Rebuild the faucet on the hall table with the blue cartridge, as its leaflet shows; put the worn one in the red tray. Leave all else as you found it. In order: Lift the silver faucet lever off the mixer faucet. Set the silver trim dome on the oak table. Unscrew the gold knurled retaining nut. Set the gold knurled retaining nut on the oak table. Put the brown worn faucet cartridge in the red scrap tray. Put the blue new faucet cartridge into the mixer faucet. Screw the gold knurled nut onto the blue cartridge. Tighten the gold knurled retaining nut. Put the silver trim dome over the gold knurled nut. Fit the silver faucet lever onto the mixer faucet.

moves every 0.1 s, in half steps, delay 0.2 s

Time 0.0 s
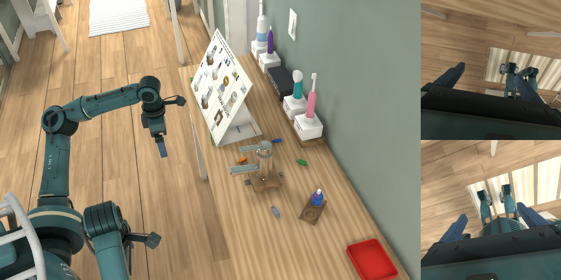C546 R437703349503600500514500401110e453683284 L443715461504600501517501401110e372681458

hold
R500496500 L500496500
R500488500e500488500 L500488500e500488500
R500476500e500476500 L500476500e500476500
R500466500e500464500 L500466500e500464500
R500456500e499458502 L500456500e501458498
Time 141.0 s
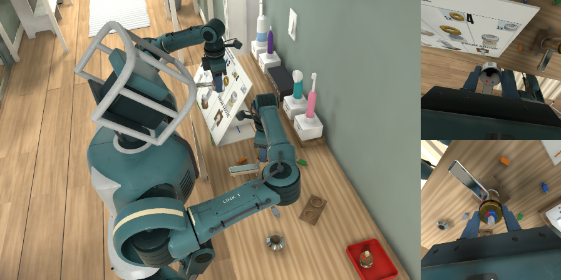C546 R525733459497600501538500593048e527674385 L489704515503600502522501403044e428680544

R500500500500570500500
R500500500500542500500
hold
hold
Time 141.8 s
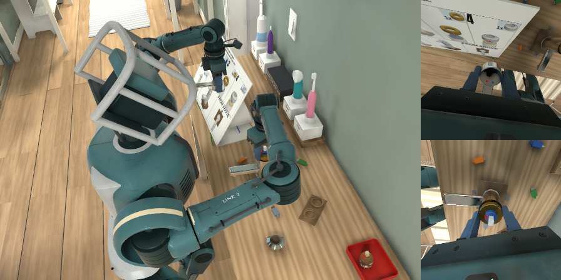C546 R525733459499600503585500553052e527673385 L489704515503600502522501403044e428680544

hold
hold
R500500500500486500500
R500500500500440500500
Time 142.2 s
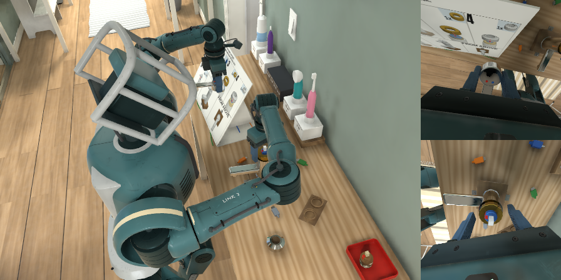C546 R525733459498600503585500553072e527673385 L489704515503600502522501403044e428680544

R500500500500398500500
R500500500500382500500
R500500500500378500500
R500500500500378500500
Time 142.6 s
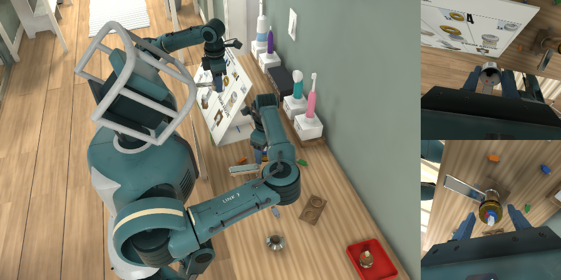C546 R525733459497600502548500588072e527674385 L489704515503600502522501403044e428680544

R500500500501380498500
R500500500501378498500
R500500500500378500500
R500500500500378500500
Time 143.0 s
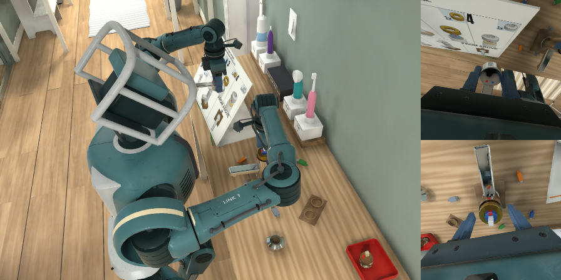C546 R526733459498600499462500592072e527675384 L489704515503600502522501403044e428680544

R500500500500378500500
R500500500500378500500
R500500500500380500500
R500500500500380500500
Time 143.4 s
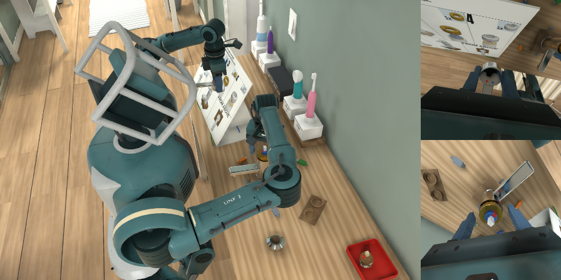C546 R527733459499600497404500527072e527676384 L489704515503600502522501403044e428680544

R500500500500394500500
R500500500500438500500
hold
hold
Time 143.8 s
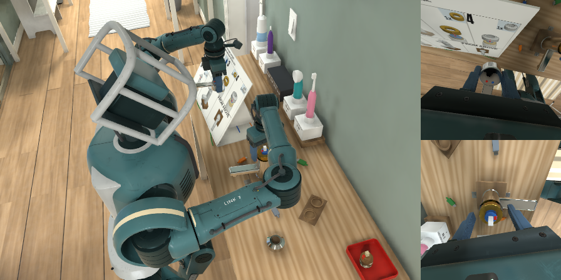C546 R527733459501600498413500450072e527676384 L489704515503600502522501403044e428680544

R501500498500500500500
hold
hold
hold
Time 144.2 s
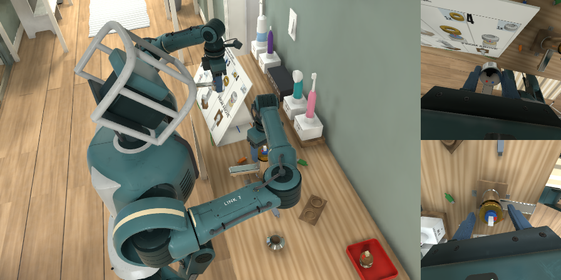C546 R527733459501600498415500447072e528676384 L489704515503600502522501403044e428680544

R500500500500500500460
R500500500500500500460
R500500500500500500460
R500500500500500500460
R500500500500500500460
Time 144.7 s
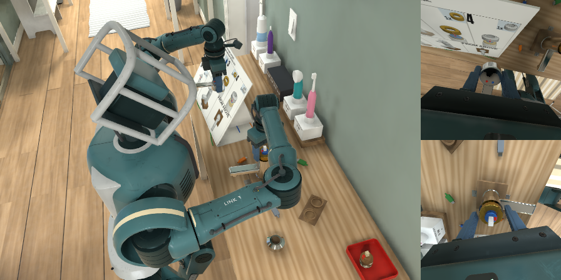C546 R527733459501600498415500447055e528676384 L489704515503600502522501403044e428680544

R500500500500500500490
R500500500500500500490
R500500500500500500490
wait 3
R500500500500510500500
R500500500500540500500
R500500500500568500500
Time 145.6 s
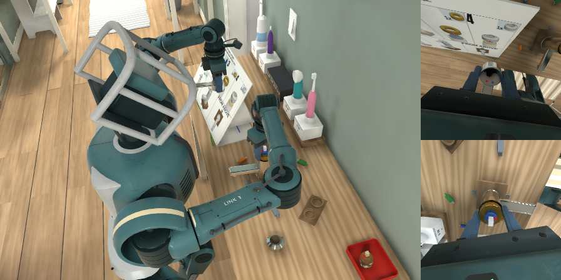C546 R527733459501600498415500447048e528676384 L489704515503600502522501403044e428680544

R498500499500580500500
R498500499500582500500
R498500499500580500500
R500500500500582500500
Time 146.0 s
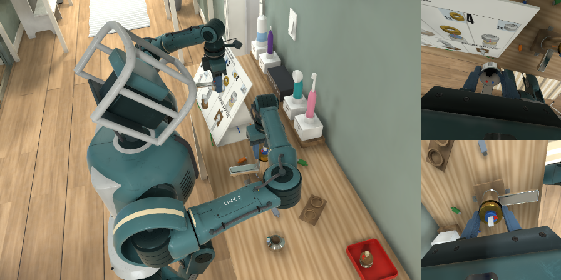C546 R527733459500600497402500479048e528676384 L489704515503600502522501403044e428680544

R499500502500580500500
R499500502500580500500
R499500502500582500500
R500500500500582500500
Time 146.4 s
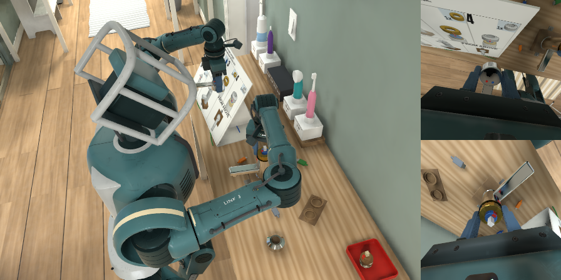C546 R526733458499600498410500544048e527675384 L489704515503600502522501403044e428680544

R500500500500582500500
R500500500500582500500
R499500502500582500500
R499500502500580500500
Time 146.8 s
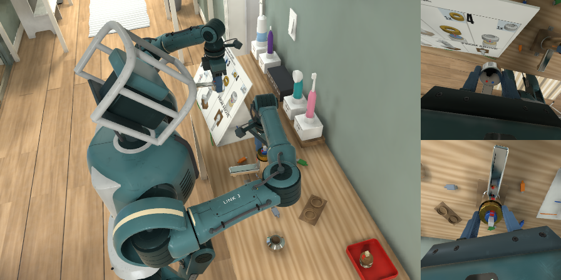C546 R526733458498600499450500587048e527675384 L489704515503600502522501403044e428680544

R499500502500580500500
R500500500500582500500
R500500500500582500500
R500500500500580500500
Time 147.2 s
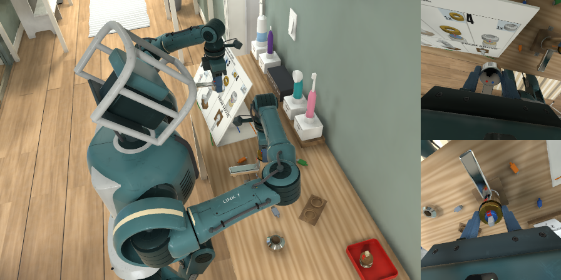C546 R525733459497600500508500600048e527674385 L489704515503600502522501403044e428680544

R500500500502580501500
R500500500502580501500
R500500500500572500500
R500500500500542500500
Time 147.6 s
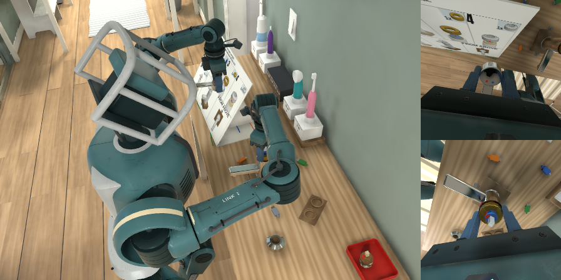C546 R525733459498600502563500578048e527673385 L489704515503600502522501403044e428680544

hold
R500500500500502500500
hold
hold
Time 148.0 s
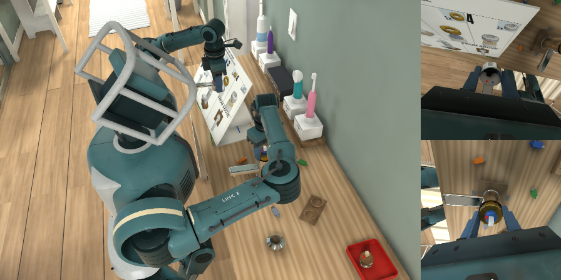C546 R525733460499600503585500553048e527673385 L489704515503600502522501403044e428680544

R500500500500500500524
hold
hold
hold
hold
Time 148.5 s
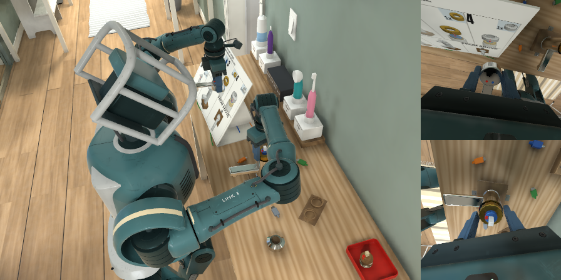C546 R525733460499600503585500553059e527673385 L489704515503600502522501403044e428680544

hold
hold
R500500500500486500500
R500500500500440500500
R500500500500398500500
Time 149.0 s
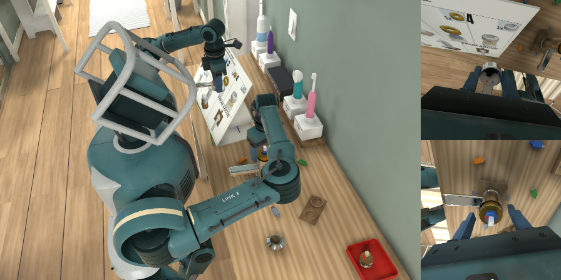C546 R525733460499600503585500553072e527673385 L489704515503600502522501403044e428680544

R501500498500380500500
R501500498500380500500
R500500500500380500500
R502500501501378498500
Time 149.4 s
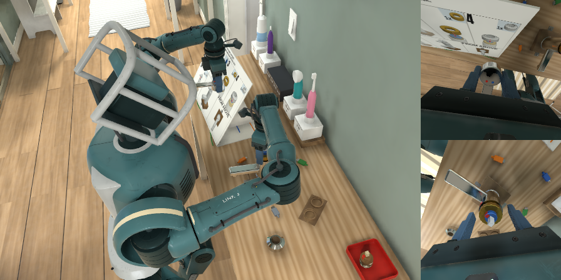C546 R525733459497600502548500588072e527674385 L489704515503600502522501403044e428680544

R502500501501378498500
R500500500500378500500
R498500499500378500500
R500500500500380500500
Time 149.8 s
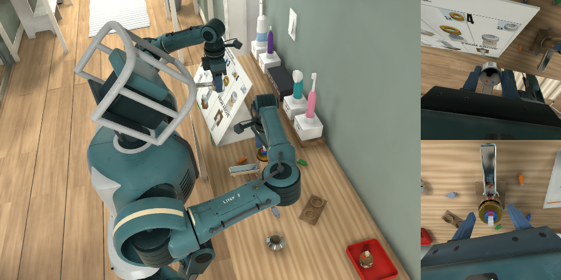C546 R526733459498600499452500588072e527675384 L489704515503600502522501403044e428680544

R500500500500378500500
R500500500500378500500
R500500500500378500500
R500500500500392500500
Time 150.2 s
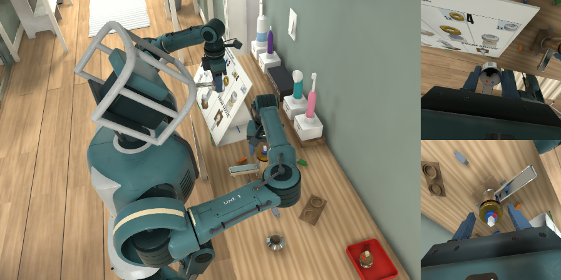C546 R527733459499600497401500517072e527676384 L489704515503600502522501403044e428680544

R500500500500438500500
hold
hold
hold
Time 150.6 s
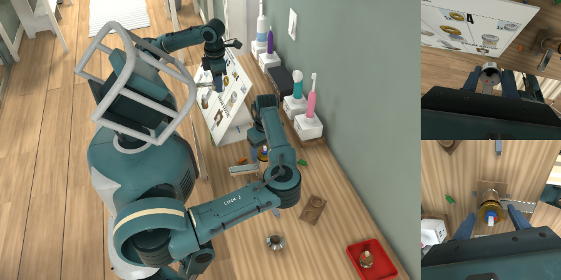C546 R527733459501600498415500448072e527676384 L489704515503600502522501403044e428680544

hold
R499500497500500500460
R498500499500500500460
R500500500500500500460
R500500500500500500460
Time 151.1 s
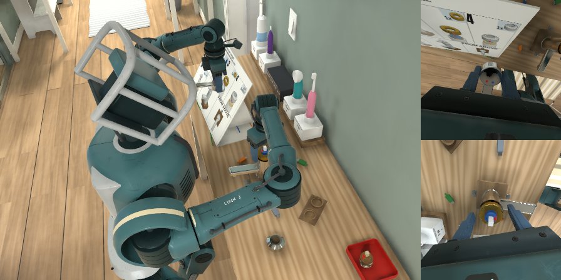C546 R527733459501600498415500447070e528676384 L489704515503600502522501403044e428680544

R500500500500500500460
R500500500500500500490
R500500500500500500490
R500500500500500500490
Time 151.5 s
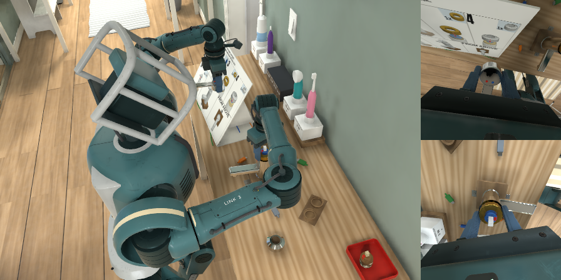C546 R527733459501600498415500447048e528676384 L489704515503600502522501403044e428680544

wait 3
R500500500500510500500
R500500500500540500500
R500500500500568500500
R500500500500580500500
R500500500500580500500
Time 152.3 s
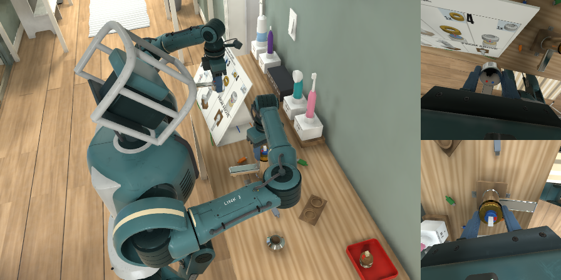C546 R527733459501600498409500458048e528676384 L489704515503600502522501403044e428680544

R500500500500580500500
R500500500500580500500
R500500500500582500500
R500500500500582500500
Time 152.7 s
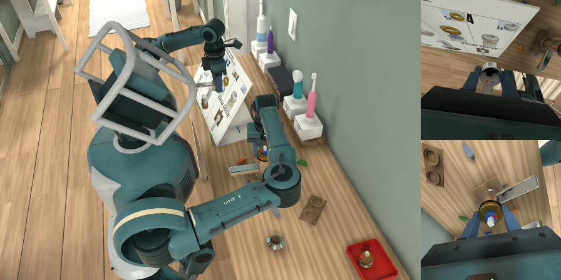C546 R527733459500600497401500515048e527676384 L489704515503600502522501403044e428680544

R500500500500582500500
R500500500500582500500
R500500500500580500500
R500500500500580500500
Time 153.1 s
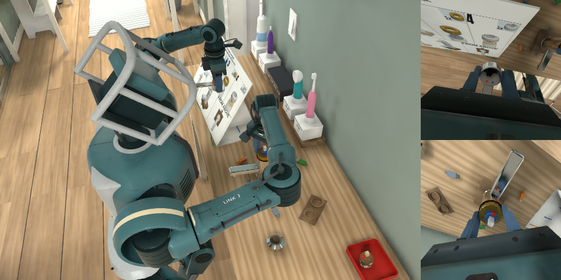C546 R526733458498600498428500569048e527675384 L489704515503600502522501403044e428680544

R500500500500580500500
R500500500500580500500
R500500500500580500500
R500500500500582500500
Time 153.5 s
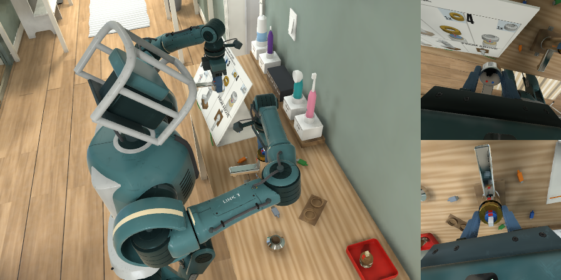C546 R526733459497600499479500598048e527674384 L489704515503600502522501403044e428680544

R500500500500582500500
R500500500500582500500
R500500500500580500500
R500500500500582500500
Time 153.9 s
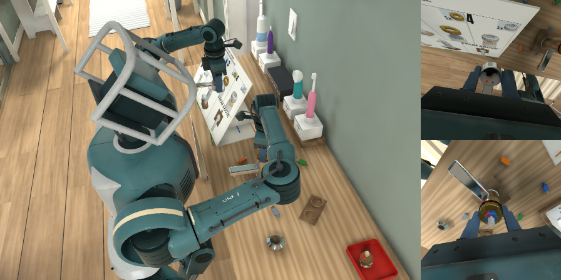C546 R525733459498600501538500593048e527673385 L489704515503600502522501403044e428680544

R500500500500572500500
R500500500500540500500
R500500500500514500500
hold
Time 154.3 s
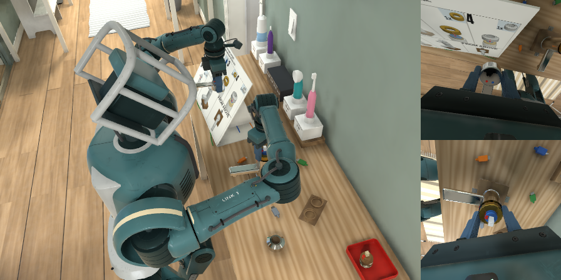C546 R525733459498600502582500558048e527673385 L489704515503600502522501403044e428680544

hold
R500500500500500500524
hold
hold
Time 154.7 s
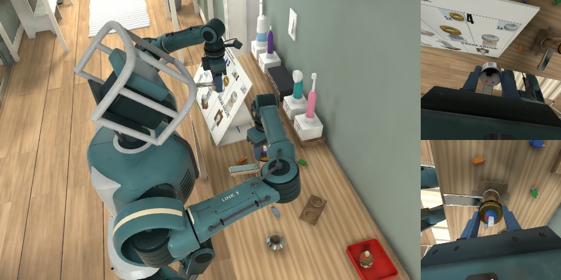C546 R525733459499600502585500552048e527672385 L489704515503600502522501403044e428680544

hold
hold
hold
hold
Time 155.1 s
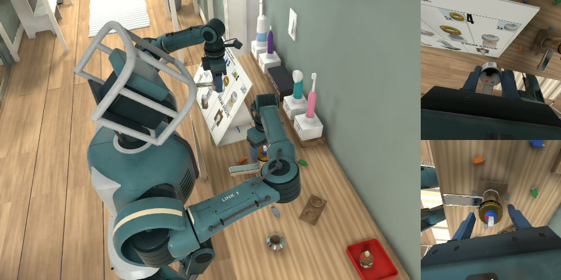C546 R525733459499600502585500552072e527672385 L489704515503600502522501403044e428680544

R500500500500486500500
R500500500500440500500
R500500500500398500500
R500500500500380500500
R501500498500378500500
